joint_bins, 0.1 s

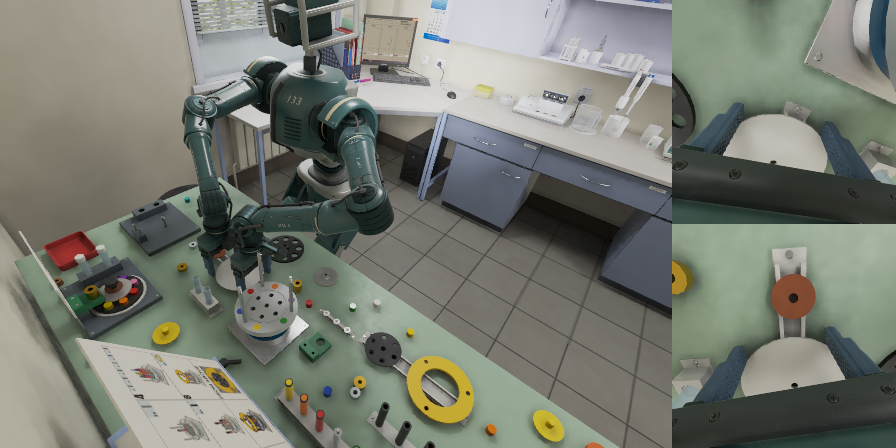R joints 90 -20 -119 58 -74 66 145, 425 156 21, 0 0 -100, -94 -34 0, 88. L joints 85 60 -110 115 76 -70 -12, 385 264 20, 1 0 -100, 94 34 1, 87. Torso joints 384. Base. Camera 630 855 739, -51 -58 -63, -78 62 7

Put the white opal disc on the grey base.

128 128 128 128 128 128 128 172 128 128 128 128 128 128 128 172 128 128 128 128
